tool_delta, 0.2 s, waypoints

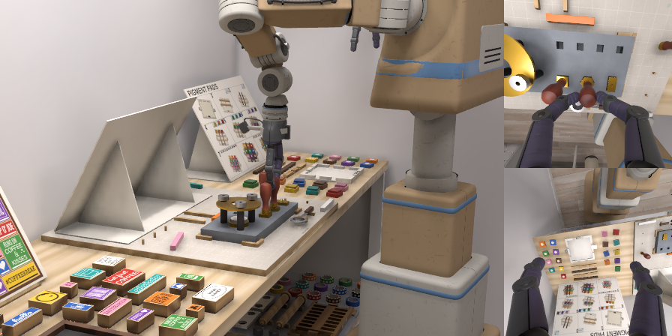R 317 139 2069, 0 100 0, -56 0 -83, 126, tips 0 -74 146, 0 74 147. L 55 431 1673, 0 100 0, 27 -1 96, 21, tips 0 19 145, 0 -19 146. Base. Camera 540, 0 23 97, 100 -1 0

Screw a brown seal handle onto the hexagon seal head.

R500500500 L499500501500500562485t500486495i500521492 B500500500
